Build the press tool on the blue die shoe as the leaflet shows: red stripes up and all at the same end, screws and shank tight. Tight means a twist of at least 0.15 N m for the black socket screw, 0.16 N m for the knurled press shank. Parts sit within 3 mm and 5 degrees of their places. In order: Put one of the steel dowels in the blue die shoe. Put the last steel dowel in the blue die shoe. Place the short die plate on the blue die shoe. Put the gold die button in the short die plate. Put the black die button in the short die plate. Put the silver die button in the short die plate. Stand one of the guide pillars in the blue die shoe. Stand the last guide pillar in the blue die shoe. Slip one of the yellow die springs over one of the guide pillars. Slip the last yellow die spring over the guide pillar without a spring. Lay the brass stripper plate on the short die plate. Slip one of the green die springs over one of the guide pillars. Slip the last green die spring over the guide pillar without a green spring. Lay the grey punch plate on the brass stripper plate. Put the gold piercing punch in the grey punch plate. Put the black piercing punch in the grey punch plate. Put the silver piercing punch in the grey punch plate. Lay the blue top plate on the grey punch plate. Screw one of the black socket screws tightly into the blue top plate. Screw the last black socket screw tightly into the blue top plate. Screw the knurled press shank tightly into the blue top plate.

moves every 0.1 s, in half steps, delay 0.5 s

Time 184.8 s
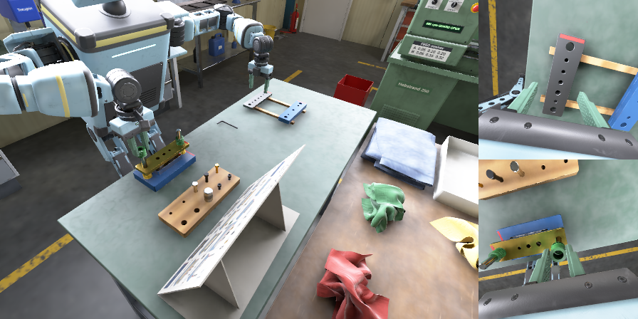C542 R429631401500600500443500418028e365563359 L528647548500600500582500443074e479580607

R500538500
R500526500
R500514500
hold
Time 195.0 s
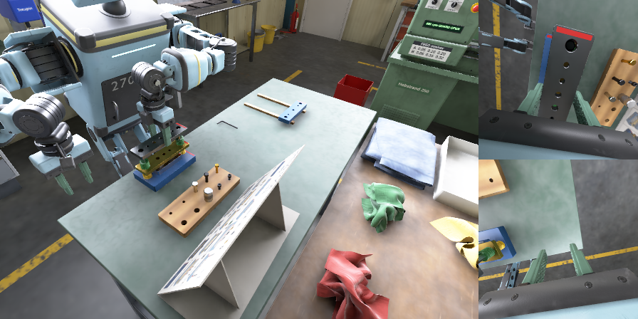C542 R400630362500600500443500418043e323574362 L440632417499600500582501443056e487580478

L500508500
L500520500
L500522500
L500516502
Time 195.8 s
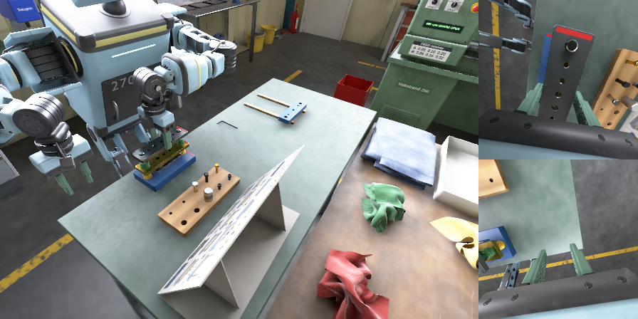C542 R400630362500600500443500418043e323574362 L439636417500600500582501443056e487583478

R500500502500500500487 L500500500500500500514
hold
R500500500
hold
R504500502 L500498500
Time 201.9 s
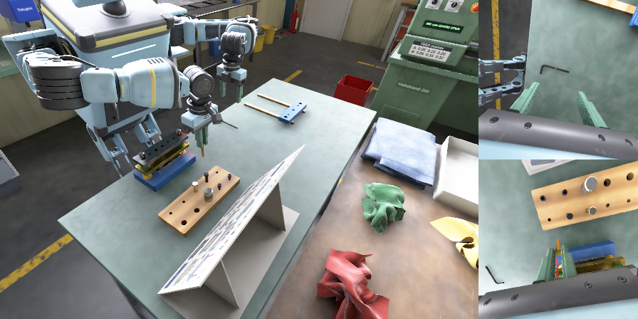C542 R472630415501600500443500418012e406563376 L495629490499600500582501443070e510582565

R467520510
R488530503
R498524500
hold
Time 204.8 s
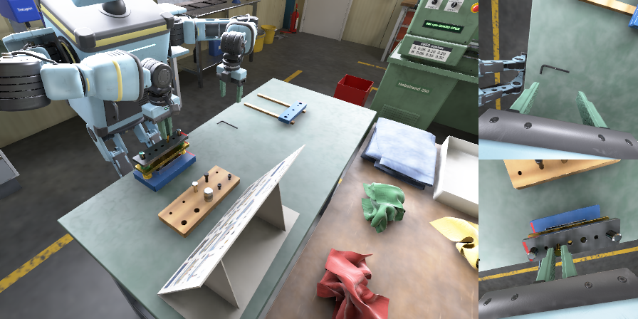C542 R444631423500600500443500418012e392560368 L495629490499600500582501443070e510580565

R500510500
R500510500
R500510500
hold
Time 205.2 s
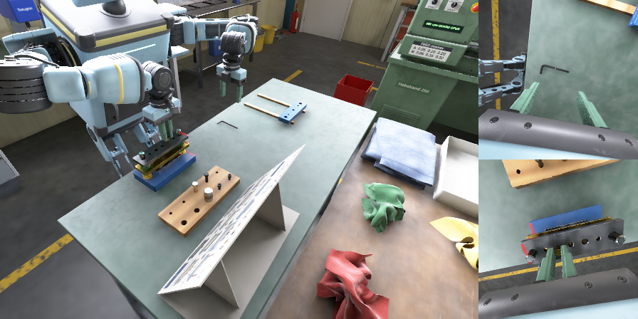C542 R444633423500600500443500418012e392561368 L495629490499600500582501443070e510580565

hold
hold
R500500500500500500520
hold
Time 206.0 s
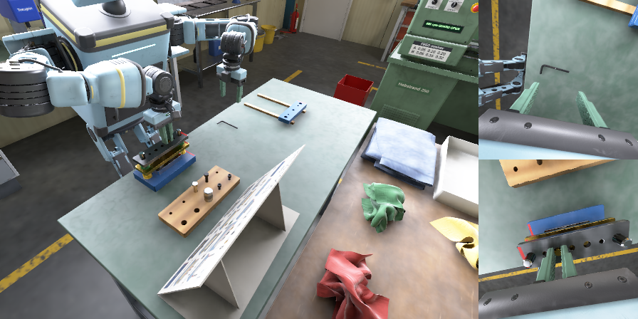C542 R444636423500600500443500418012e393563368 L495629490499600500582501443070e510580565

R527466482500486500500
R557490462500462500500
R578514447500448500500e524520508
R586524440500444500500e531524512
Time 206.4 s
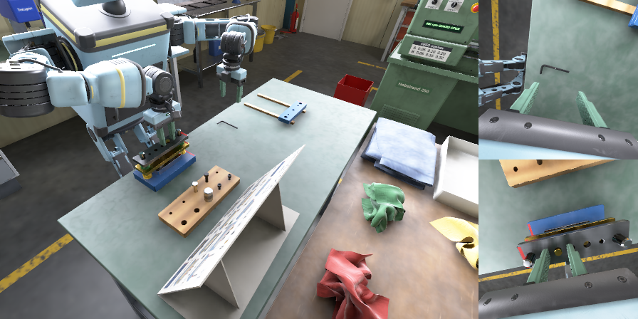C542 R444636423500600500443500418032e393563368 L495629490499600500582501443070e510580565

R586526440500444500500e537530516
R586526440498444498500e541532521
R578528447498448498500e541530523
R563530456500456498500e535528520
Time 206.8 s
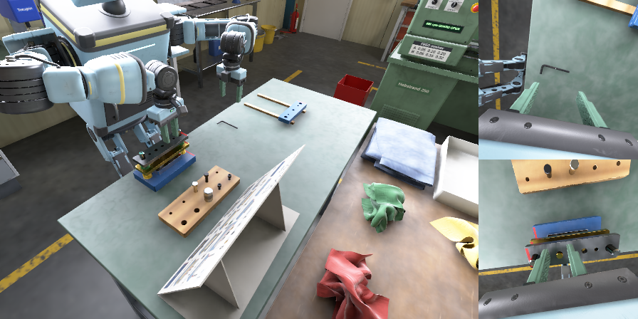C542 R450631419500600500455500411032e393562368 L495629490500600500582501443070e510580565

R544528469500470498500
R523530483
R508524495
R502512500
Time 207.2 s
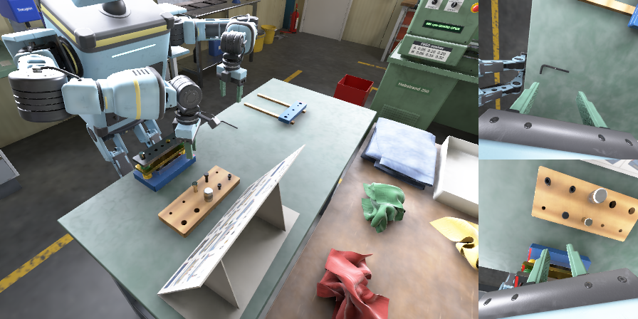C542 R471638405499600500500500400032e403570373 L495629490500600500582501443070e510581565

hold
hold
R500500500
R500508500
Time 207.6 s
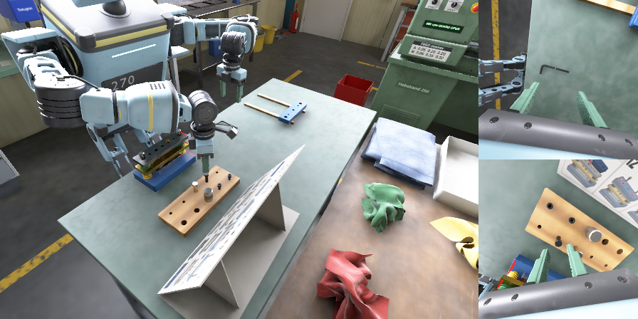C542 R478643399499600501518501402032e406574375 L495629490500600500582501443070e510580565

R500522500500498500500
R500532502
R500530500
R500520500
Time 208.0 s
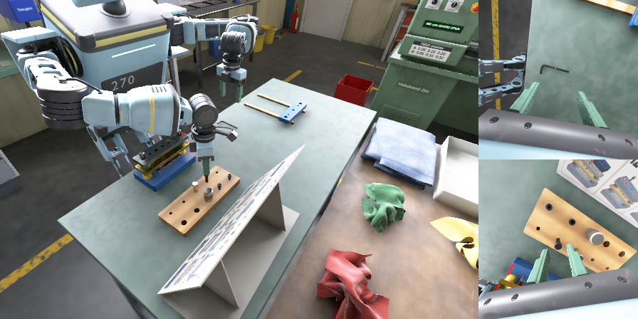C542 R479645399500600500517500402032e407575375 L495629490500600500582501443070e510580565

hold
hold
hold
R500500500500500500468
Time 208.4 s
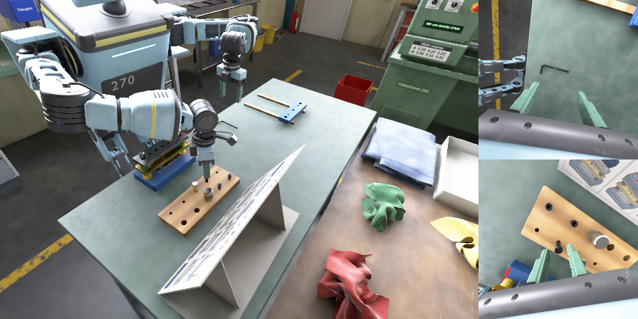C542 R479649399500600500518500402032e407577375 L495629490499600500582501443070e510581565

hold
hold
hold
hold
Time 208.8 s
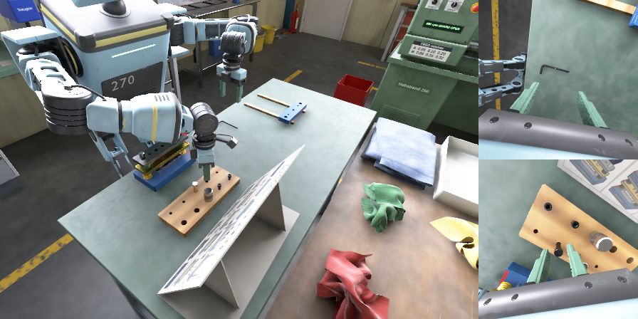C542 R479651399500600500518500402032e407578376 L495629490500600500582501443070e510581565

hold
R500482500
R498462500
R494442504
R483434509
R461432519
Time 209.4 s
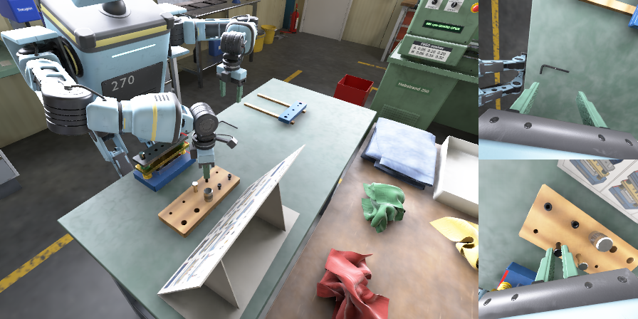C542 R479651399500600500518500402015e407578376 L495629490499600500582501443070e510581565

R438436530
R424442535
R417450539e453462479
R413454540e453460483
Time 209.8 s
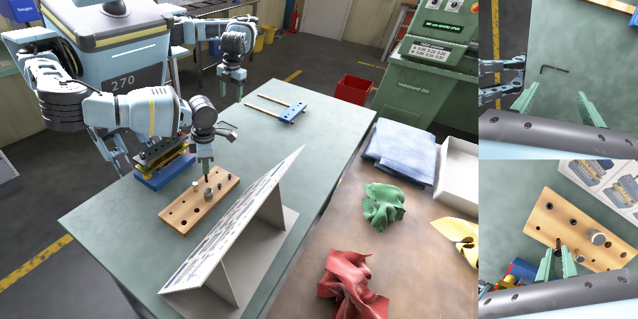C542 R478642400500600500518500402015e405572374 L495629490499600500582501443070e510581565

R413456540
R417460541
R425472537
R446498525
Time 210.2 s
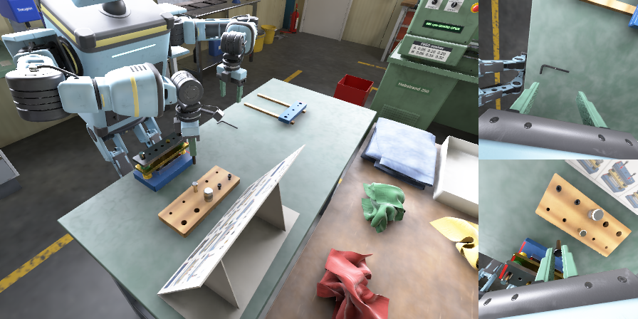C542 R466630405501600500518500402015e398566370 L495629490499600500582501443070e510581565

R471522514
R490528505
R498522502
R498514502
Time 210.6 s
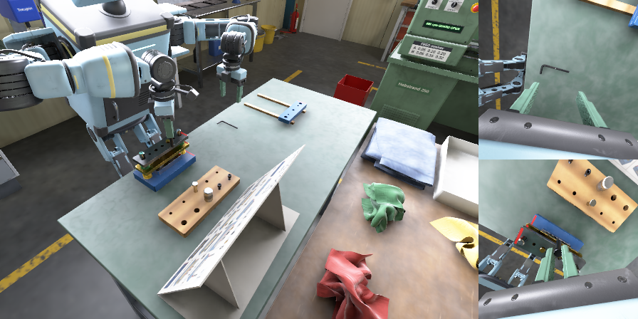C542 R448620414501600500518500402015e387559366 L495629490499600500582501443070e510580565

hold
hold
hold
hold
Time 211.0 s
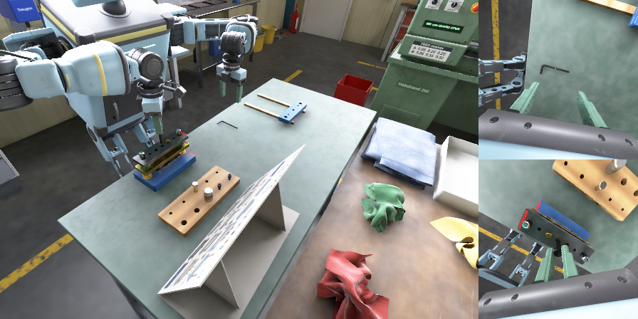C542 R440623418500600500518500402015e384559365 L495629490499600500582501443070e510581565

R500500502
hold
R500504502
R500508500
R500510500
R500510500
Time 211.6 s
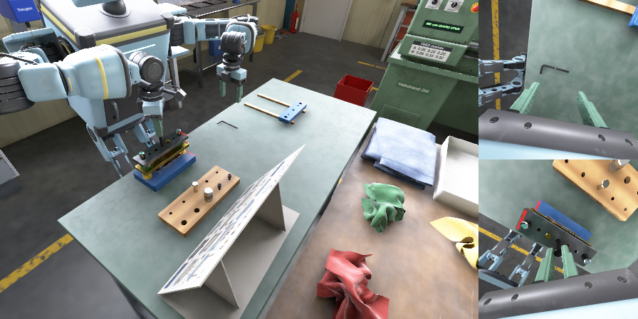C542 R440624418500600500518500402015e384560365 L495629490499600500582501443070e510580565

R500510500
R500510500
R500510500
R500510500
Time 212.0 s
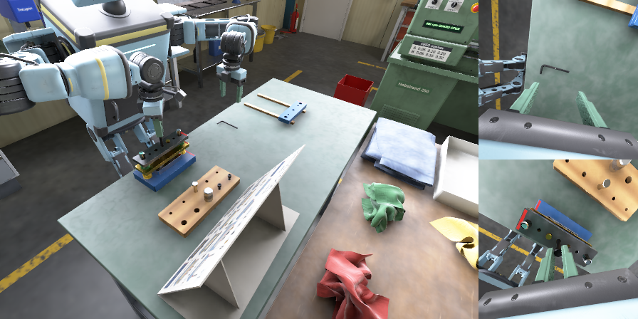C542 R440625418500600500518500402015e385561365 L495629490499600500582501443070e510580565

R500510500
R500510500e502496502
R500510500e504500502
R500508500e502504500
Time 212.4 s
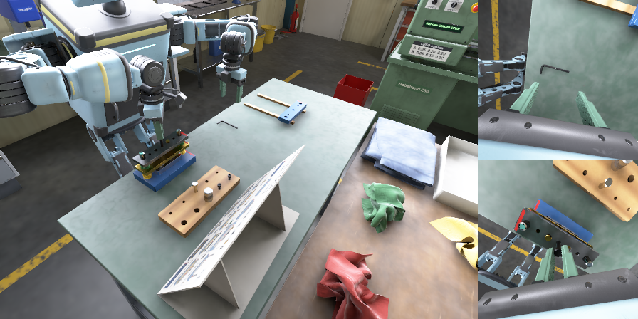C542 R440628418500600500518500402015e385562364 L495629490499600500582501443070e510580565

R498510500e500508498
R500508500e500500500
R500512500e502504500
R500510500
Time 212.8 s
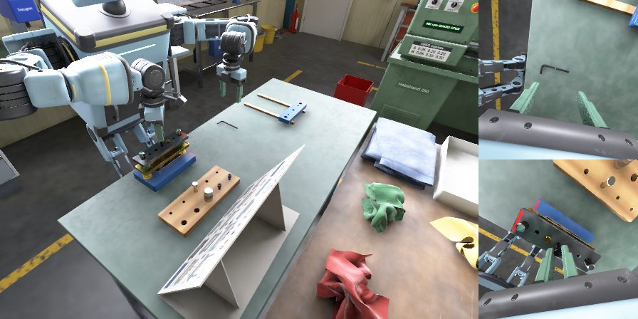C542 R440630418500600500518500402015e385563364 L495629490500600500582501443070e510580565

R498512500
R500510500
R500510500
R500510500
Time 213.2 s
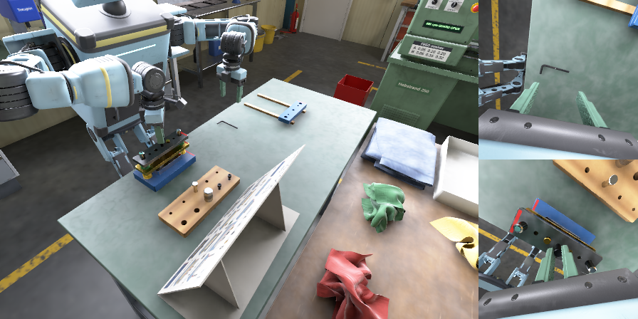C542 R440632418500600500518500402015e386563364 L495629490500600500582501443070e510581565

R500510500
R500508500
hold
hold
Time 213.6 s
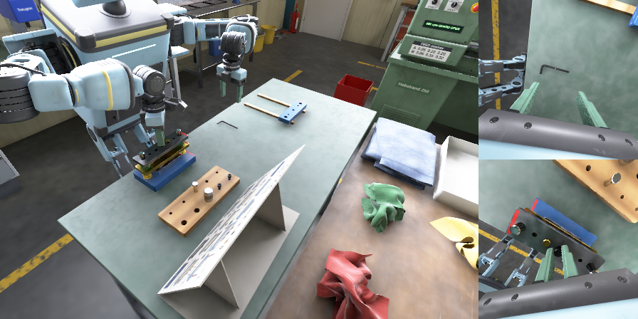C542 R440634418500600500518500402015e386565364 L495629490499600500582501443070e510581565

hold
R500500500500500500519
hold
hold
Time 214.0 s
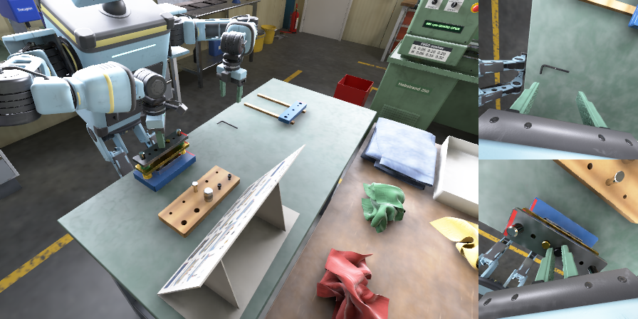C542 R440637418500600500518500402015e386566364 L495629490499600500582501443070e510581565

hold
R502486498
R506464494
R522464477
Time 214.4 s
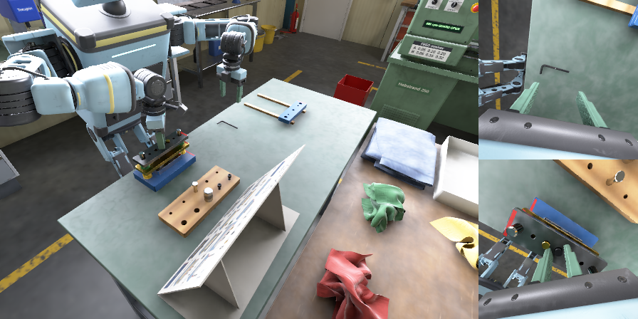C542 R440637418500600500518500402034e386566364 L495629490500600500582501443070e510581565

R547488453
R566510434
R575522427e524514508
R577526427
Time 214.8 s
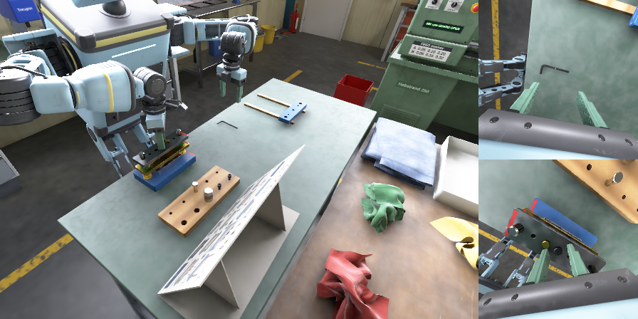C542 R440634418500600500518500402034e386566364 L495629490499600500582501443070e510581565

R575528427
R569528432
R558528444
R541528461
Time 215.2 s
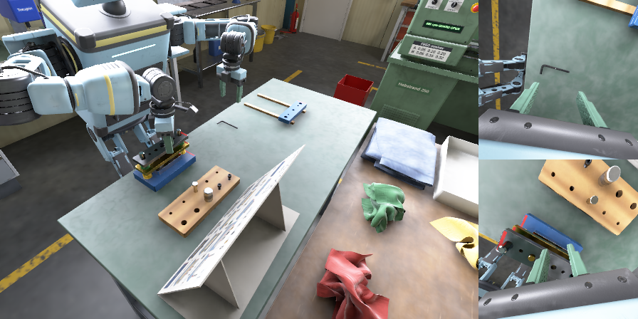C542 R451633407500600501518501402034e387566364 L495629490500600501582501443070e510581565

R521532479
R509526493
hold
hold
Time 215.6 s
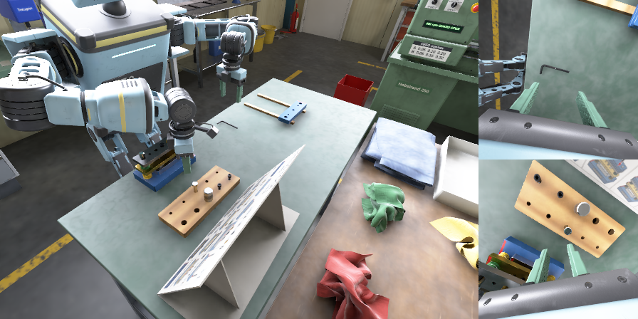C542 R468639391499600501518501402034e395572368 L495629489500600500582501443070e510581565

R500500500
hold
R500508500
R502524502
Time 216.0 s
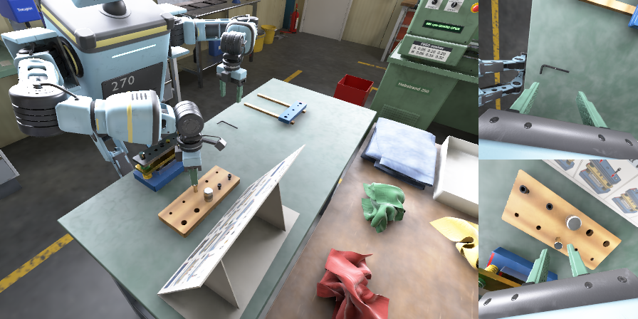C542 R471644388500600501518501402034e397575369 L495629490500600500582501443070e510581565

R502532502
R500530502
R500520500
hold
R500502500
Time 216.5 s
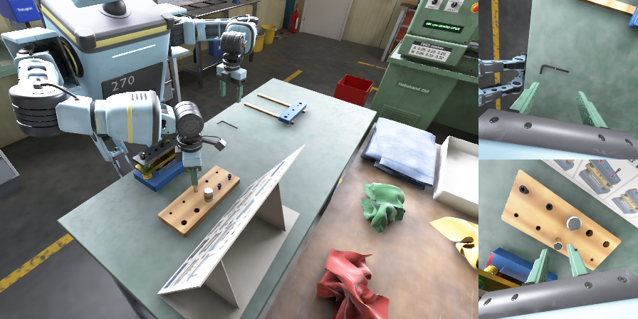C542 R471645388500600500518500402034e397575369 L495629490500600500582501443070e510581565

hold
hold
R500500500500502500466
hold
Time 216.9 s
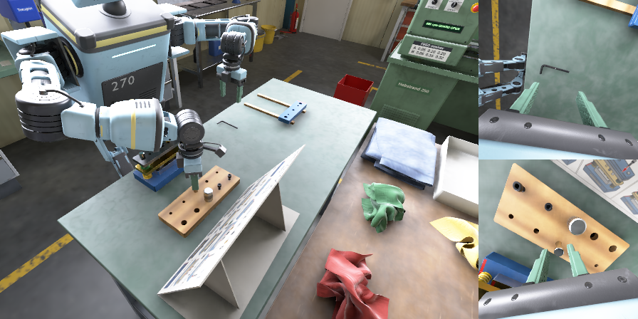C542 R471651388500600500518500402034e398578369 L495629490499600500582501443070e510581565

R500500500500500500500
hold
hold
hold
hold
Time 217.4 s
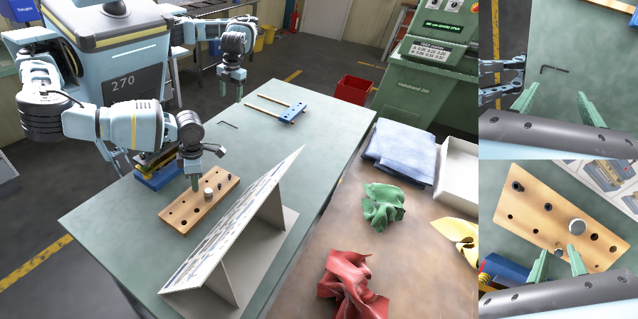C542 R471651388500600500518500402028e398578369 L495629490499600500582501443070e510581565

hold
R500482500
R500462500
R496442502e494464500
R487434507
R471426520
R450428533
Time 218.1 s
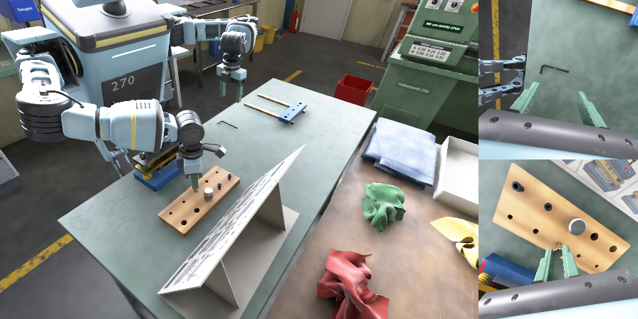C542 R471651388500600500518500402017e398578369 L495629490499600500582501443070e510581565

R433434546
R422450553502500500500
R420458555e449468485
R420460555
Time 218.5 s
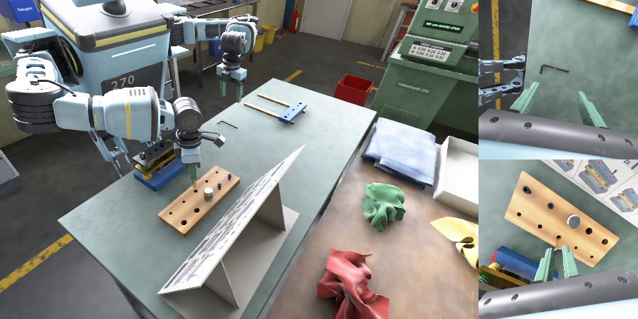C542 R470640389500600500518500402017e396572368 L495629490500600500582501443070e510580565

R420466555
R426474551502500500500
R447498537
R471520520
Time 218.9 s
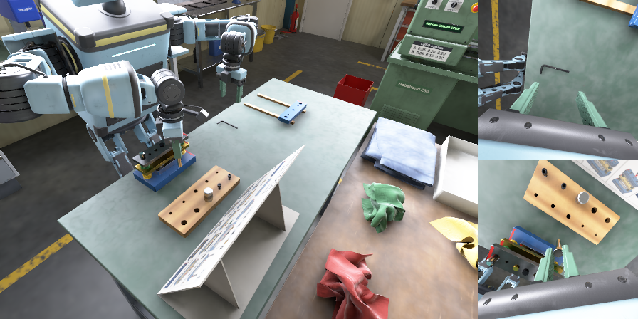C542 R456626398501600500518500402017e386564365 L495629490499600500582501443070e510580565

R489528507
R498524502
hold
R500504500
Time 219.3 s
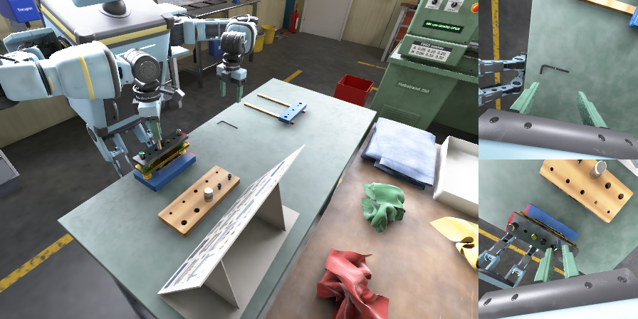C542 R440619409501600501518501402017e377559362 L495629490499600500582501443070e510581565

hold
hold
hold
R500500502
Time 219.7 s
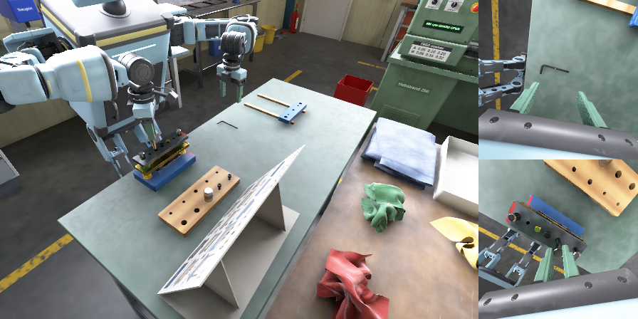C542 R436624412501600501518501402017e376561362 L495629490499600500582501443070e510581565

R500502502498498498500
R500504502
R500506500500500500500
R500508500
R500510500
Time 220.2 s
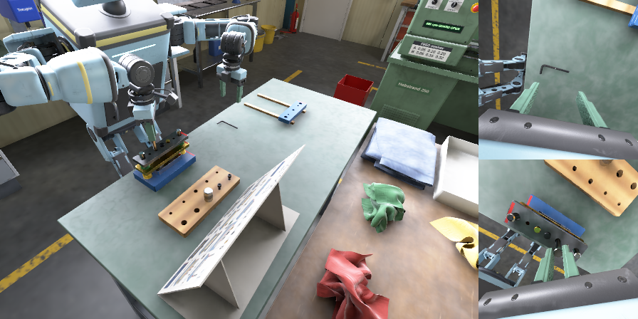C542 R436624412501600501518501402017e376561362 L495629490499600500582501443070e510581565

R500510500
R500510500e500496500
R500510500
R500510500
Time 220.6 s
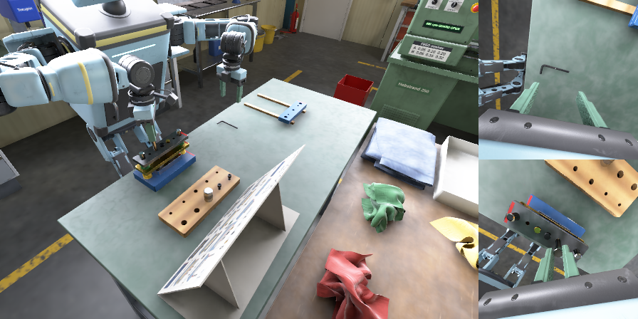C542 R436625412501600501518500402017e377562362 L495629490499600500582501443070e510581565

R500510500
R500510500
R500510500
R500510500
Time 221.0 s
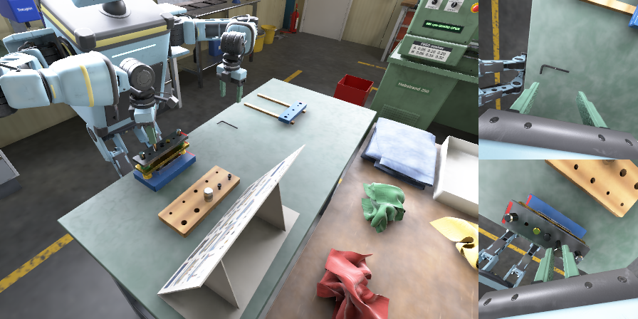C542 R436628412502600501518501402017e377562362 L495629490499600500582501443070e510581565

R500510500
R500510500
R500510500
R500510500
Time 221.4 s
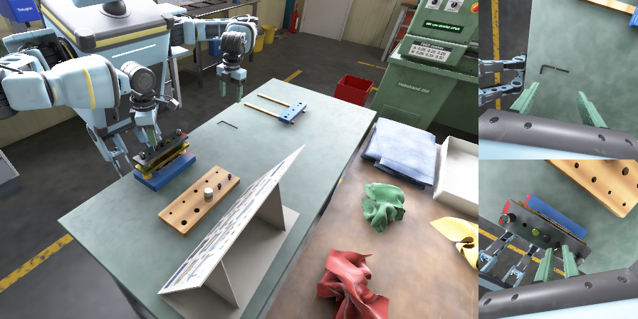C542 R436630412501600501518500402017e377563361 L495629490500600500582501443070e510581565

R500510500
R500510500
R500510500
R500510500
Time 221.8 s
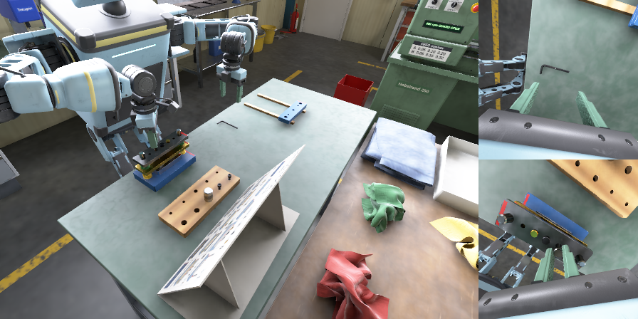C542 R436632412501600501518501402017e378564361 L495629490499600500582501443070e510581565

R500510500
R500510498
hold
hold
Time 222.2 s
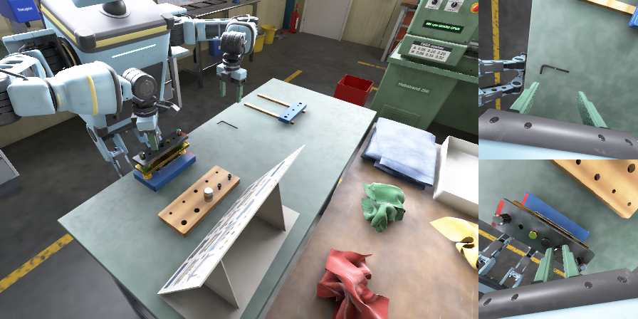C542 R436634412502600501518500402017e378565361 L495629490499600500582501443070e510581565

hold
R500500500500500500515 L521504509500500500504
R500496500 L547510519
R498476498 L568514527
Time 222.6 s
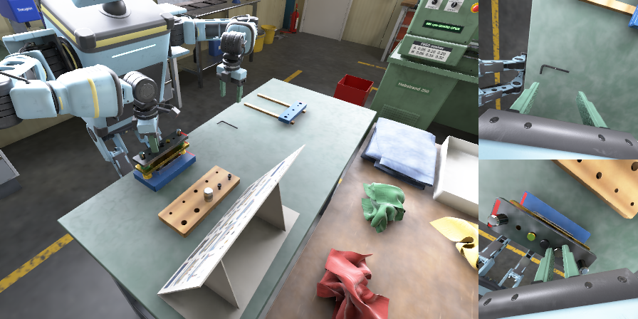C542 R436636412501600501518501402017e378567361 L495629490499600500582501443070e510581565

R493452491 L582516533
R474446468 L592518536
R454454441e419486487 L594518538
R441472420500500502500e399496485 L594518538
R438490412 L594518536
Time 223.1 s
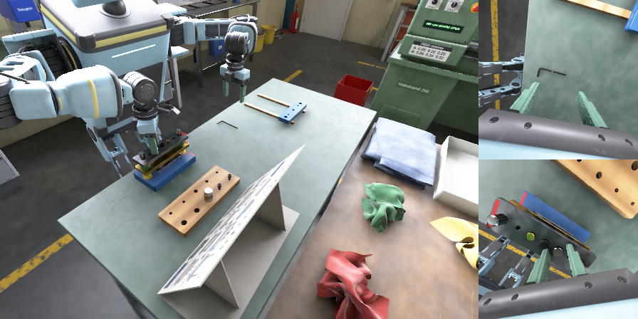C542 R436636412501600501518501402032e378567361 L500630491499600500582501443070e509581568

R438500410 L594520536500500498500
R438502410 L594520536
R438502410498500502500 L594518538
R436502410 L594518538
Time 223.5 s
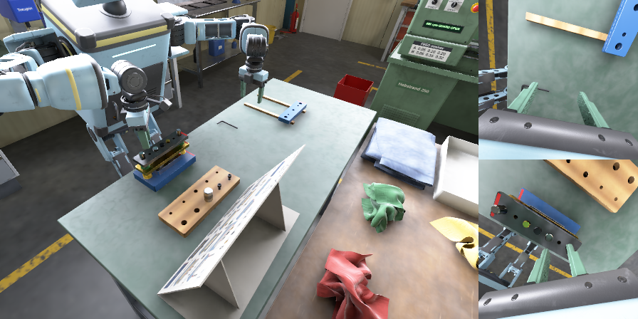C542 R430626405502600501518501402032e367563359 L519634499499600500582501443074e506583575

R438500412 L594520536e509500479
R441504420 L592520536e512498473
R458518443 L580520531
R478530468 L563524524
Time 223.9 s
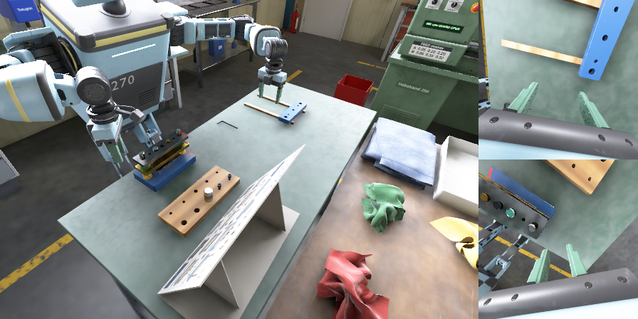C542 R417625386501600501519501402032e344568358 L539638508499600500582501443074e505584577

R493522487 L537526512
L516528503
L504518500
hold
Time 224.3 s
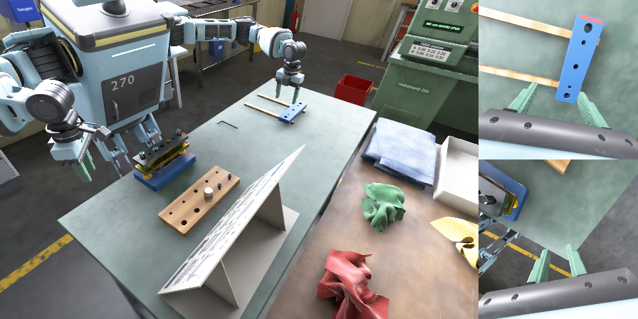C542 R403625367501600501519501402032e326573361 L560642516499600500582501443074e507584572

hold
hold
L502514498
L504528496
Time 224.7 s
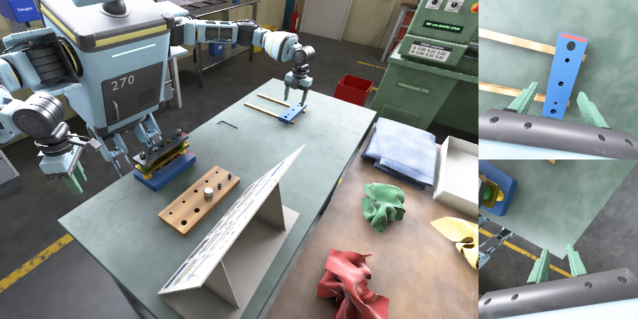C542 R400629363500600500519500402032e323575362 L569648520499600500582501443074e509586568

L504540496
L504544496
L502538498
L502526500
